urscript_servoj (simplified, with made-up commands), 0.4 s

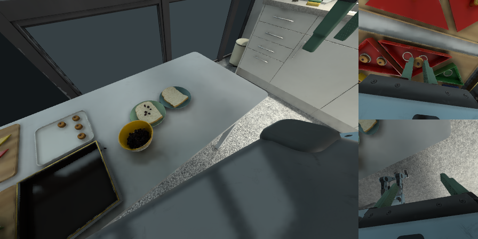R joints 57 119 6 113 128 -105 24, 323 -447 332, 0 0 -100, 0 -100 0, 110. L joints 132 90 -98 88 -90 90 9, 422 622 74, 1 0 -100, 17 -98 0, 24. Torso joints 297. Base. Camera 212 -33 438, 52 -26 -81, -45 -89 0
right: servoj([0.9943, 2.0728, 0.1001, 1.9738, 2.2298, -1.8305, 0.4134])
right: rq_move(0)
left: servoj([2.3119, 1.5634, -1.7169, 1.5379, -1.5673, 1.5647, 0.1488])
left: rq_move(199)
set_torso([0.297])
set_base([0.000, 0.000, 0.0000])

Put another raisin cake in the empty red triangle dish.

left: servoj([2.2747, 1.6009, -1.7232, 1.4835, -1.5701, 1.5217, 0.0576])
left: rq_move(204)
